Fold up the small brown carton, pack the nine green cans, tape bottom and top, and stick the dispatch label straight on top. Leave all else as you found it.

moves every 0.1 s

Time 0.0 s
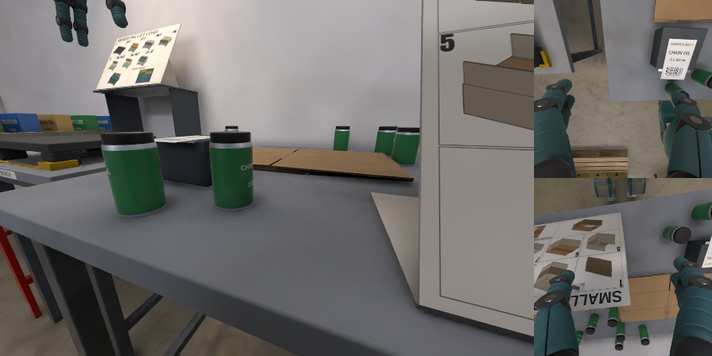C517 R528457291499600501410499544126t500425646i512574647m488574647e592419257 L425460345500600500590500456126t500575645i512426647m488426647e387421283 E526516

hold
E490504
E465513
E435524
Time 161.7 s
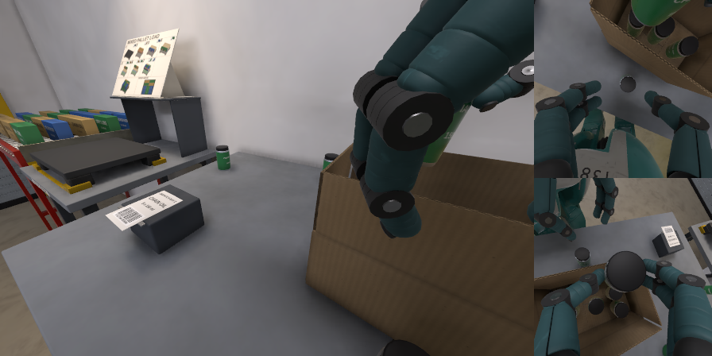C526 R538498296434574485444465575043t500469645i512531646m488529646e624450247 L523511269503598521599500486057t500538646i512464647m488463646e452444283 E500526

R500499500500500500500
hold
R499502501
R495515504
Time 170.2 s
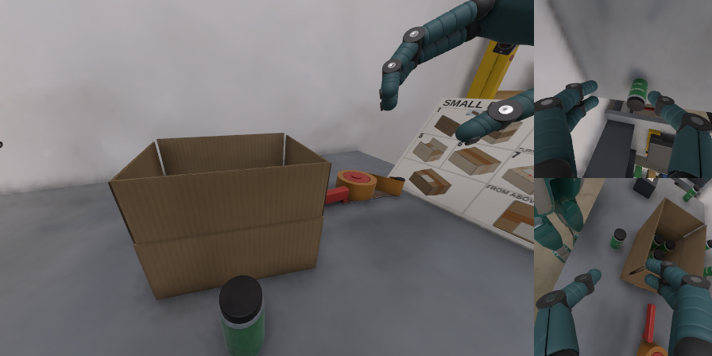C526 R537504298434574486445465575058t500462645i512537647m488537646e623452253 L350532336466592519516526405066t500542646i512459647m488459646e372460249 E500526

B498519424
B499518428
B499516432
B498515437
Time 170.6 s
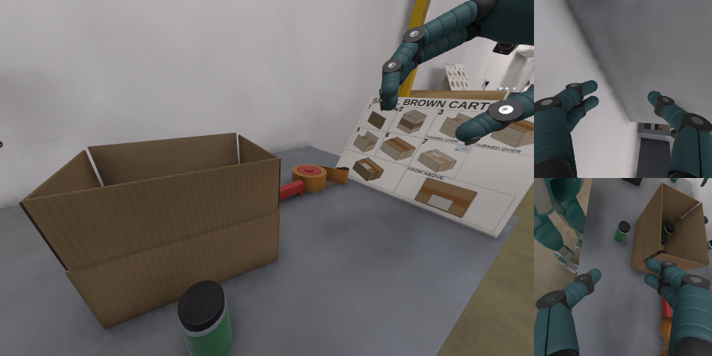C526 R537504298434574486445465576058t500462645i512537647m488537646e623452252 L350532336466592519516525405066t500542646i512459647m488459646e372460250 E500526

B498514442
B499513448
B499511454
B499509461
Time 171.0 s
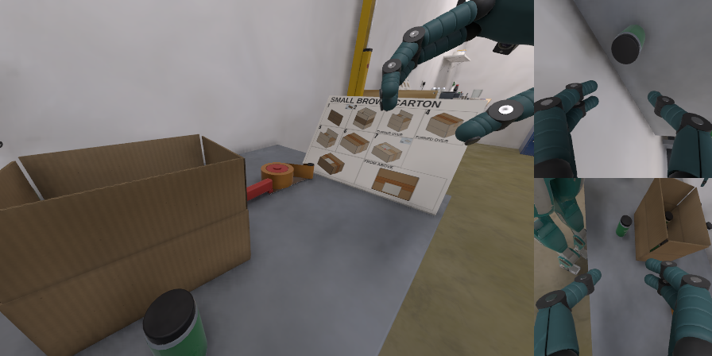C526 R537504298434574486444465576058t500462645i512537647m488537646e623452251 L350532336466592519516526405066t500542646i512459647m488459646e372460251 E500526

B499508468
B499506475
B499504483
B500502491
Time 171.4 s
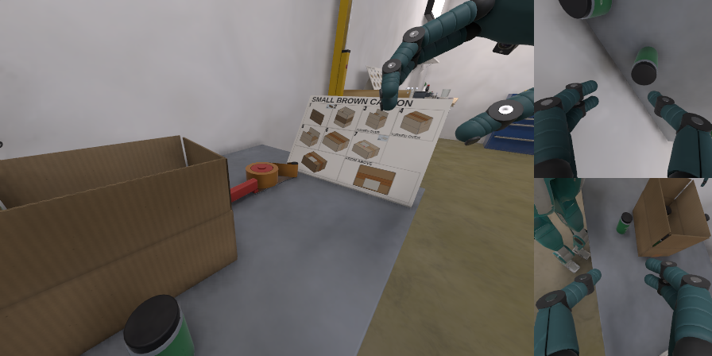C526 R537504298434574486444465575058t500462645i512537647m488537646e623452249 L350532336466592519516526405066t500542646i512459647m488459646e372460253 E500526

hold
hold
hold
hold
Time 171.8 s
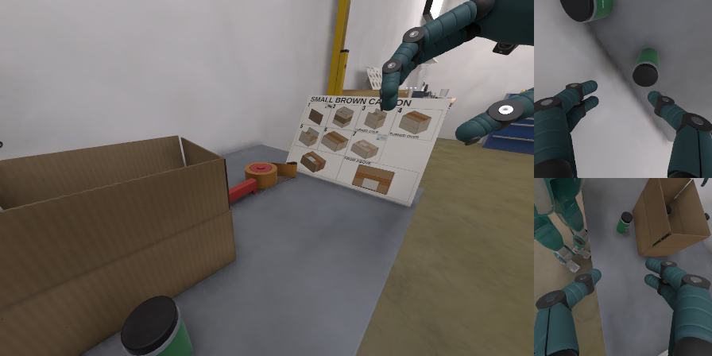C526 R537504298434574486444465575058t500462645i512537647m488537646e623452249 L350532336466592519516526405066t500542646i512459647m488459646e372460252 E500526

L497500488
L494501479
L495500484
hold
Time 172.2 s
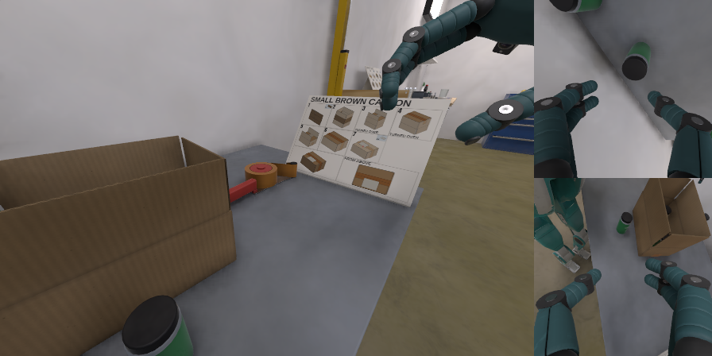C526 R537504298434574486444465575058t500462645i512537647m488537646e623452249 L348532330466592519516526405066t500542646i512459647m488459646e369459247 E500526

hold
hold
L500507499
L500515499
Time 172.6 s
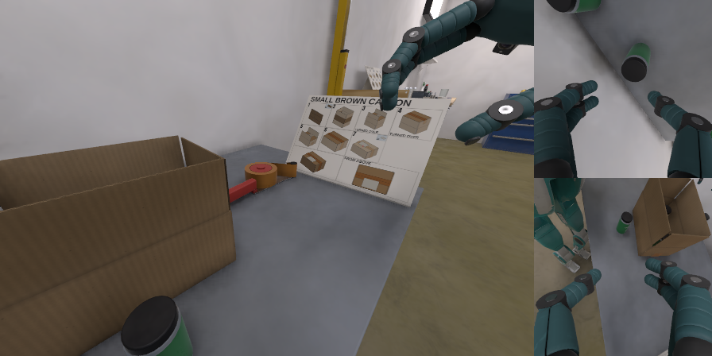C526 R537504298434574486444465575058t500462645i512537647m488537646e623452249 L348534330466592519516526405066t500542646i512459647m488459646e369459247 E500526

L500524499
L501529499
L501531499
L500530499
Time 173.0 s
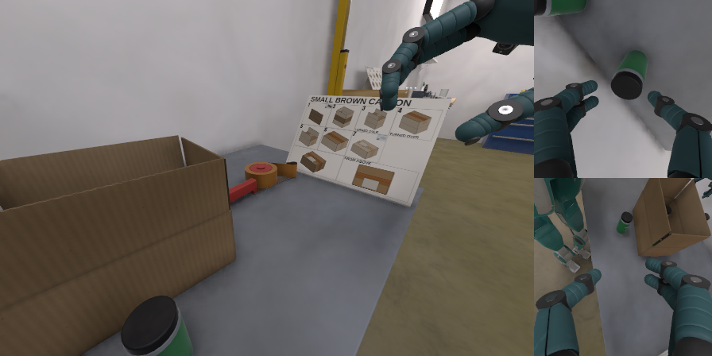C526 R537504298434574486444465575058t500462645i512537647m488537646e623452249 L349546330466592519516526405066t500542646i512459647m488459646e369464249 E500526

L500525500
L500518500
L500510500
hold
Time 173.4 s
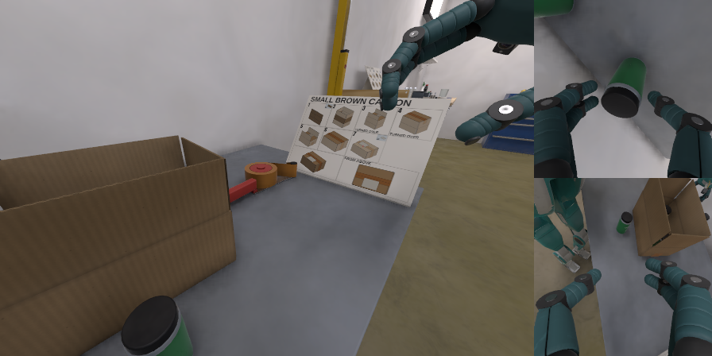C526 R537504298434574486444465575058t500462645i512537647m488537646e623452249 L349553330466592519516526405066t500542646i512459647m488459646e370468251 E500526

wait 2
Lt500492500i500508500m500508500
Lt500488500i500512500m500512500
Lt500488500i500512500m500512500
Lt500498500i500502500m500502500
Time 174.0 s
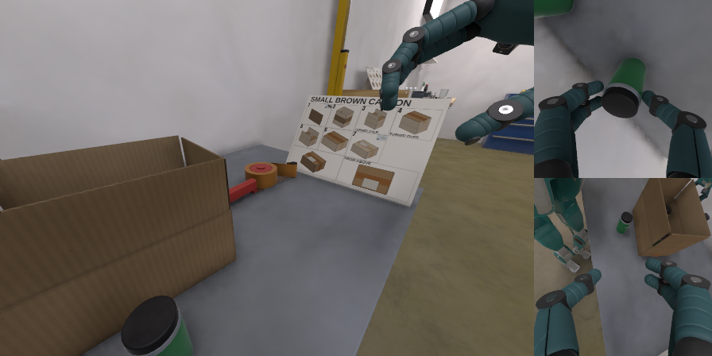C526 R537504298434574486444465575058t500462645i512537647m488537646e623452249 L349553330466592519516526405047t500533646i512469647m488468647e370468251 E500526

Lt500493498i500504499m500504499
Lt500487496i500508498m500510498
Lt500483495i500512497m500513497
hold
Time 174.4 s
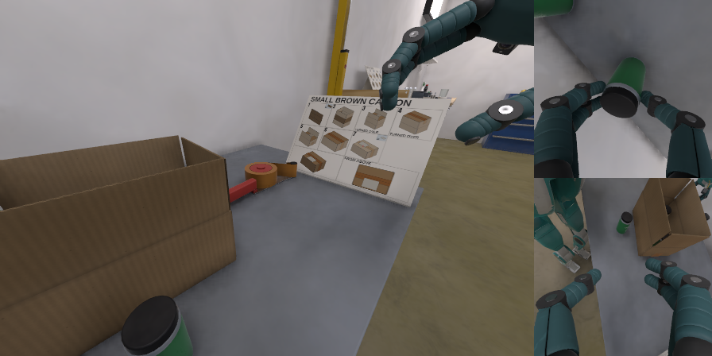C526 R537504298434574486444465575058t500462645i512537647m488537646e623452249 L349553330466592519516526405044t500531645i512470646m488469646e370468251 E500526

L500492500t500483496i500513497m500515497
L500478500
L507463498502504501500
L520452495506511503500
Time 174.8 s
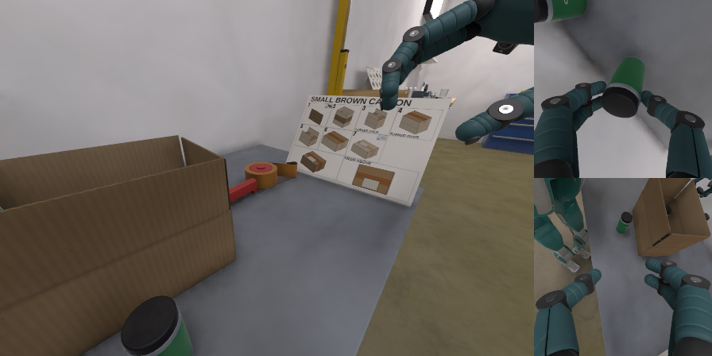C526 R537504298434574486444465575058t500462645i512537647m488537646e623452249 L350544329466592521513527405043t500531645i512471646m488470646e369463248 E500526

L534451494508516503500
L546458495507517502500
L554465497505517501500
L556468501504516501500
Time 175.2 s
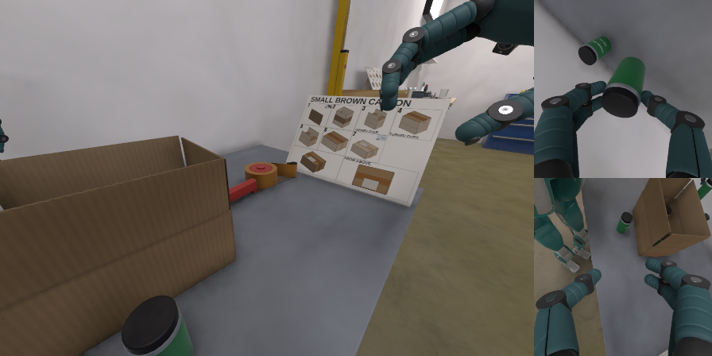C526 R537504298434574486444465575058t500462645i512537647m488537646e623452249 L372524328471587541486538409043t500531645i512471646m488470646e365454237 E500526

L556468503503514500500e503487500
L556468503502513499500
L556468503502513499500
L556469503501513499500
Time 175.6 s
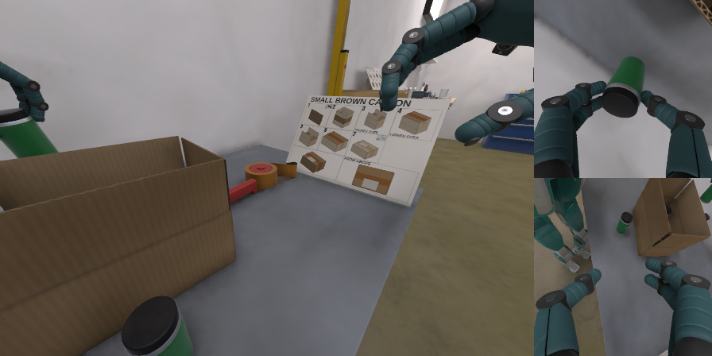C526 R537504298434574486444465575058t500462645i512537647m488537646e623452249 L396510329480585549468541415043t500531645i512471646m488470646e366449238 E500526

L556469503500513499500
L556469501500513499500
L557471500499514499500e514489520
L558473498499514499500e517488522
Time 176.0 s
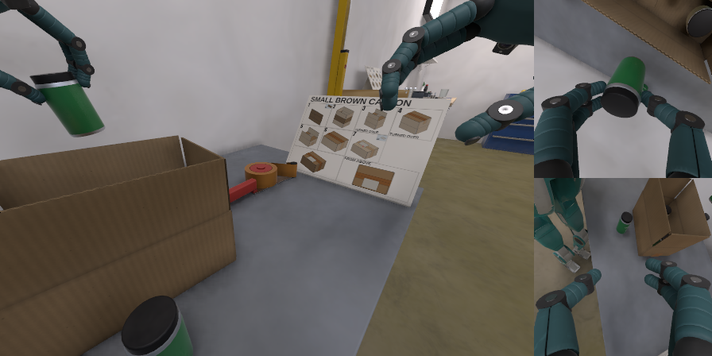C526 R537504298434574486444465575058t500462645i512537647m488537646e623452249 L418498329490585551453541422043t500531645i512471646m488470646e372445246 E500526

L559478496498516500500e519490523
L561483493497518500500e520492524
L552496492496519500500e517497521
L535513494496518500500e510505515
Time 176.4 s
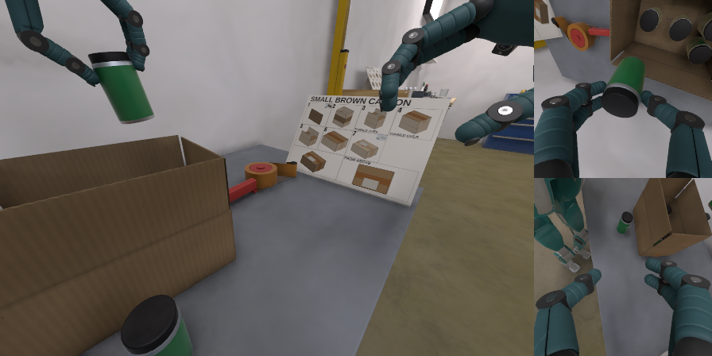C526 R537504298434574486444465576058t500462645i512537647m488537646e623452250 L443492326503588548434538435043t500531645i512471646m488470646e380442257 E500526

L518513497497514500500e504505507
L507509498
hold
hold
hold
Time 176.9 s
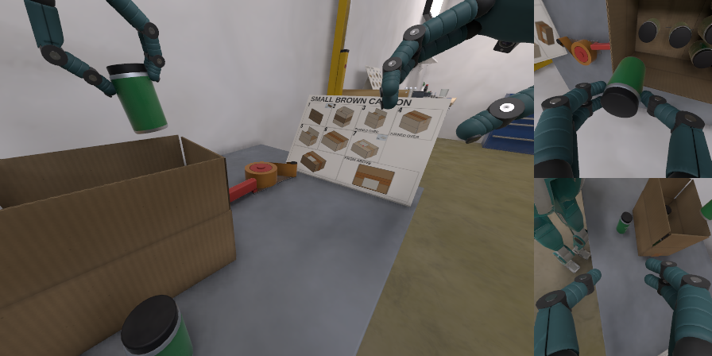C526 R537503298434574486444465575058t500462645i512537647m488537646e623452249 L449496325508589545427536442043t500531645i512471646m488470646e381444259 E500526

L493515501500498500500
L488531502500496500500
L491542504500497500500
L497545506
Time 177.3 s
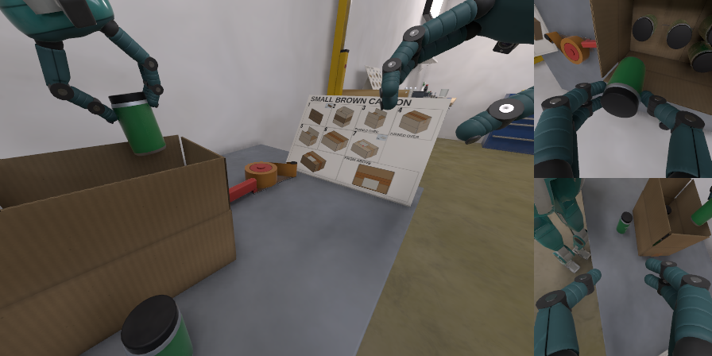C526 R537504298434574486444465575058t500462645i512537647m488537646e623452249 L445507326506589545429536439043t500531645i512471646m488470646e380449259 E500526

L501547506
L501545505
L500541503e504517507
L501537501
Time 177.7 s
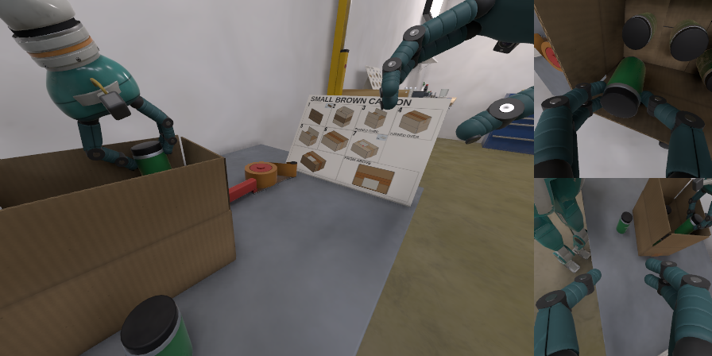C526 R537504298434574486444465575058t500462645i512537647m488537646e623452249 L445525329506589545429536439043t500531645i512471646m488470646e381458263 E500526

L501534501
L501535500
L501530501
L501526501
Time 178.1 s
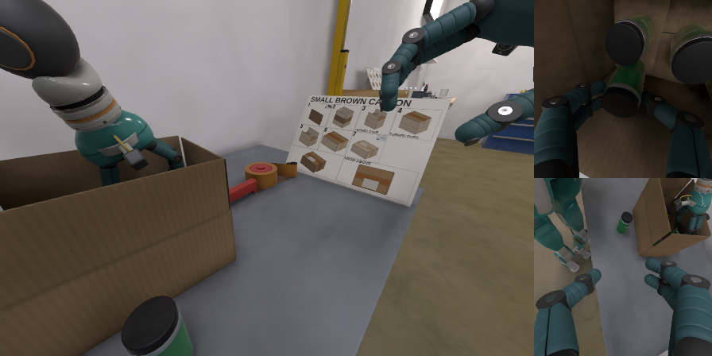C526 R537504298434574486444465576058t500462645i512537647m488537646e623452249 L446542329506589545429536439043t500531645i512471646m488470646e383466265 E500526

L500522500
L500517499
L500509500
hold
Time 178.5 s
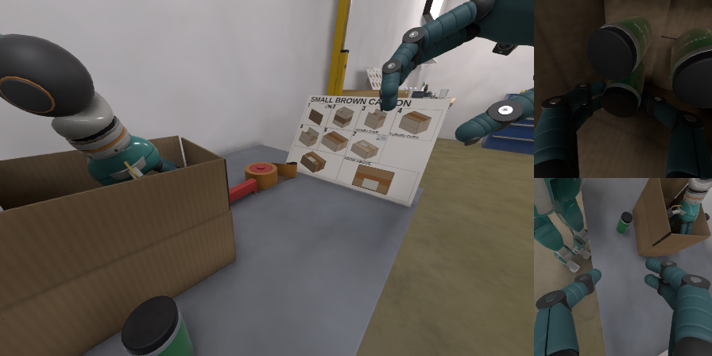C526 R537504298434574486444465575058t500462645i512537647m488537646e623452249 L446550330506589545429536439043t500531645i512471646m488470646e384470266 E500526

hold
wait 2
Lt500487497i500509499m500511498
Lt500495499i500503499m500504499
Lt500501500i500499500m500499500
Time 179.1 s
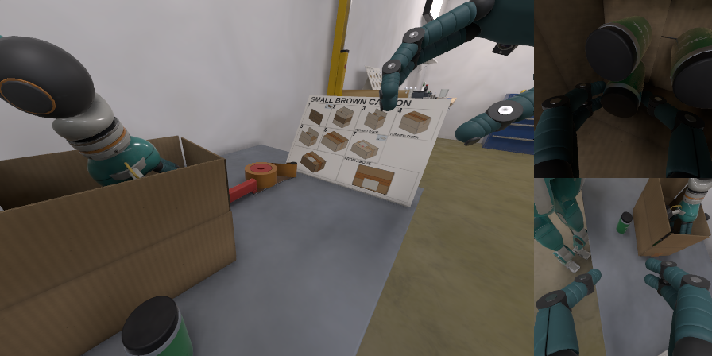C526 R537504298434574486444465575058t500462645i512537647m488537646e623452249 L446550330506589545429536439044t500531645i512471646m488470646e384470266 E500526

Lt500502500i500498500m500498500
Lt500503500i500497500m500497500
Lt500504500i500496500m500496500
Lt500504500i500495500m500495500
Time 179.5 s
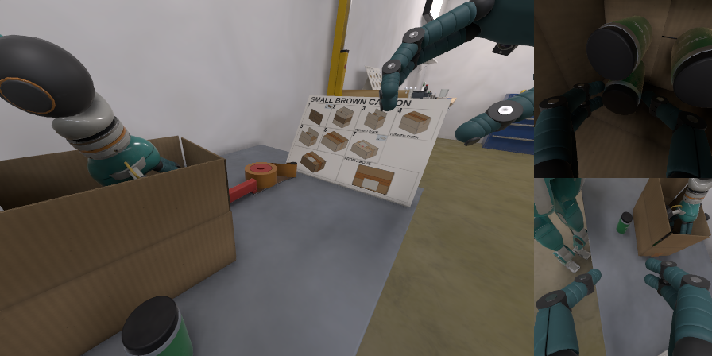C526 R537504298434574486444465575058t500462645i512537647m488537646e623452249 L446550330506589545429536439049t500534645i512468646m488467647e384470266 E500526

Lt500503500i500496500
Lt500502500i500497500
hold
L500499500
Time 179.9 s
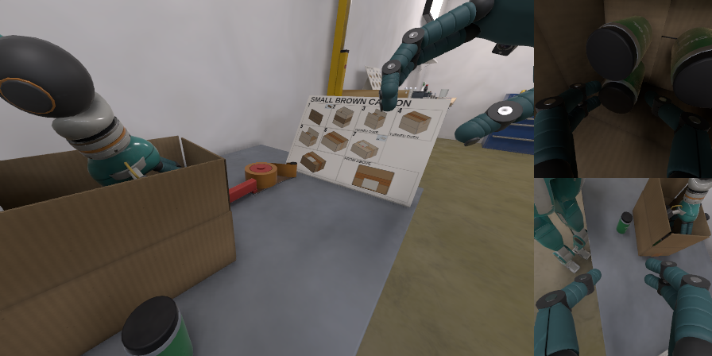C526 R537504298434574486444465575058t500462645i512537647m488537646e623452249 L446550330506589545429536439057t500538645i512464646m488463647e384470266 E500526

L499489499
L497477497
L497464496
L498456495
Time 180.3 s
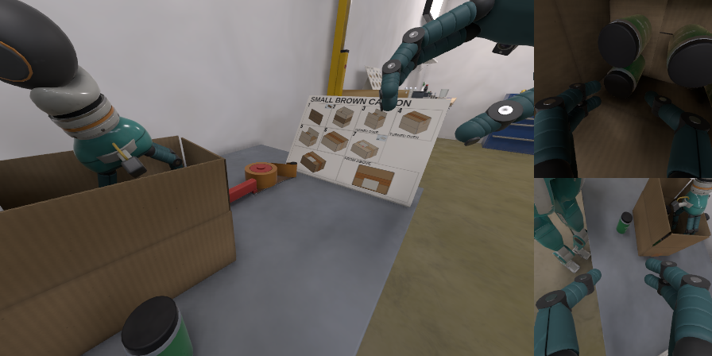C526 R537504298434574486444465575058t500462645i512537647m488537646e623452249 L445541328506589545429536439058t500538645i512463646m488463647e382465264 E500526

L498452494
L499452493
L499452494e496473490
L499454495500498499500
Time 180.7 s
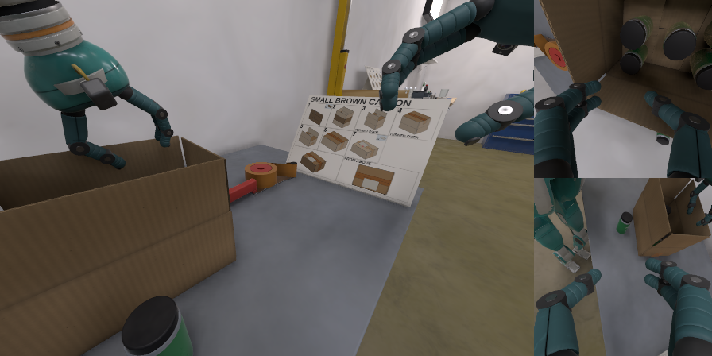C526 R537504298434574486444465576058t500462645i512537647m488537646e623452249 L445519325506589546429536440058t500538645i512463646m488463647e379453260 E500526

L501464499499488493500
L502474503498478487500
L500483506498474484500
L498486506499473484500
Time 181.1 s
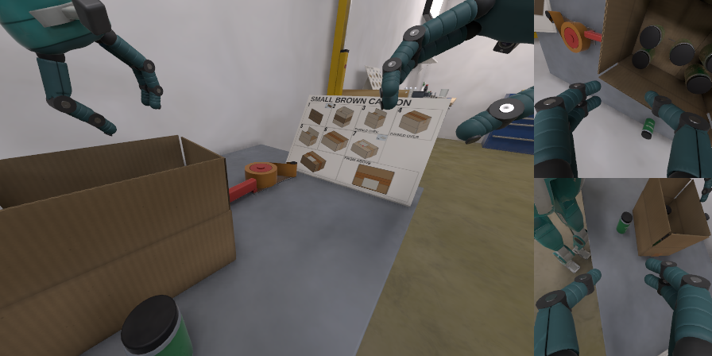C526 R537504298434574486444465575058t500462645i512537647m488537646e623452249 L445507326508589546449543425058t500538645i512463646m488463647e378449257 E500526

L496490506499473484500
L493493506500473484500
L491496506501473484500
L490499505501473484500e494500492
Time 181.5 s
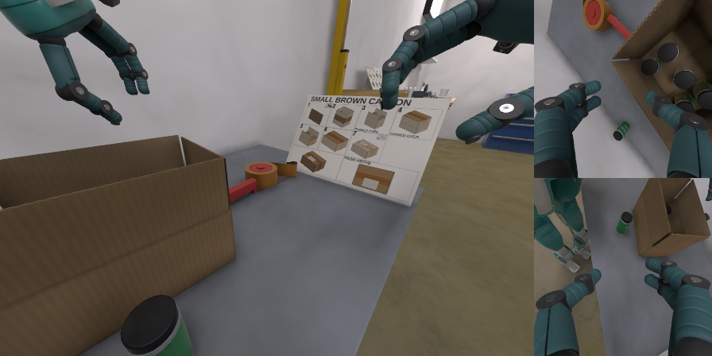C526 R537504298434574486444465575058t500462645i512537647m488537646e623452249 L442503329510586549501550413058t500538645i512463646m488463647e376450255 E500526

L488500506501473484500e494500492
L486501506501473484500e494502492
L485504506501472484500
L483504506502472484500
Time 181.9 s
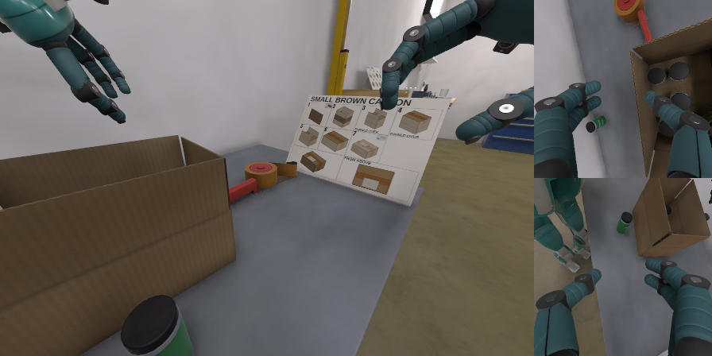C526 R537504298434574486444465575058t500462645i512537647m488537646e623452249 L436504331509583555548545424058t500538645i512463646m488463647e374451252 E500526

L482505506501473485500
L481505506501473485500
L480505506502472485500
L479506506502472485500
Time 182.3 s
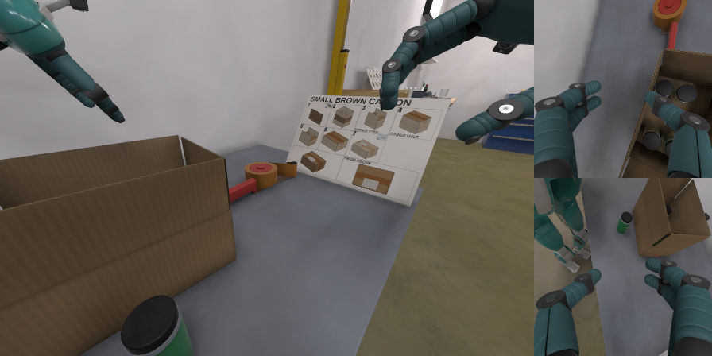C526 R537504298434574486444465575058t500462645i512537647m488537646e623452249 L428506334504580559583530453058t500538645i512463646m488463647e371453249 E500526

L478507507502472485500
L479506507502474486500
L487504504501484492500
L495501501
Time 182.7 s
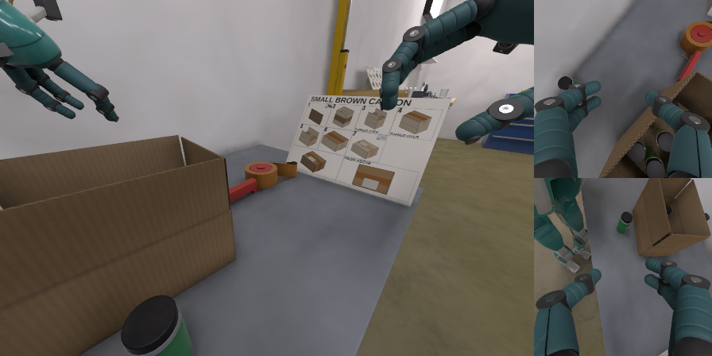C526 R537504298434574486444465575058t500462645i512537647m488537646e623452249 L420508337499579562598514484058t500538645i512463646m488463647e369455247 E500526

hold
hold
L490503504501488494500e500499499
L480505507502476487500
